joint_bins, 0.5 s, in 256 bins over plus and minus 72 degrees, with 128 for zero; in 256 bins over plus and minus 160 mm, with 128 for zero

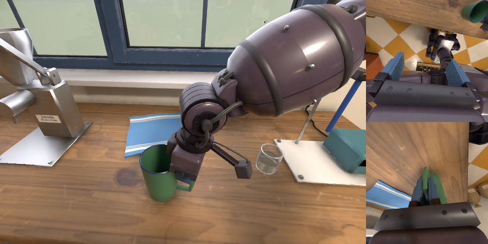R joints 131 45 -106 123 -82 52 25, 504 18 974, 3 14 -99, -96 27 1, 11. L joints 162 105 -92 124 -44 115 -120, 398 323 1308, 0 0 -100, 0 -100 0, 94. Torso joints 161. Head 4 34. Camera 261 7 1281, 82 6 -57, 7 -100 0

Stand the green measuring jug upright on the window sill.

134 145 130 118 146 141 121 0 127 128 128 128 128 128 128 255 129 128 128
